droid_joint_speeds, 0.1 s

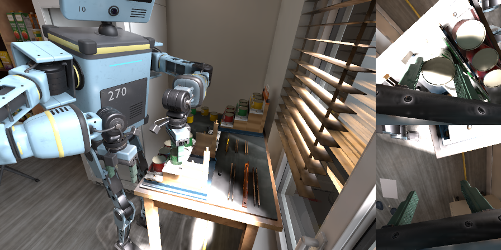R joints 83 63 -89 136 73 -85 -30, 298 -247 108, 0 1 -100, 97 25 0, 77. L joints 95 -1 -92 82 84 -88 -43, 412 -85 143, 0 0 -100, -81 59 0, 53. Torso joints 502. Base. Camera 720 -542 551, -44 77 -46, 86 51 2

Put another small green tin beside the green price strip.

[0.00, 0.01, 0.00, 0.01, 0.00, 0.00, 0.00, 0.30, -0.01, 0.03, -0.03, 0.09, -0.10, 0.07, 0.07, 0.38, 0.000, 0.000, 0.000, 0.00]
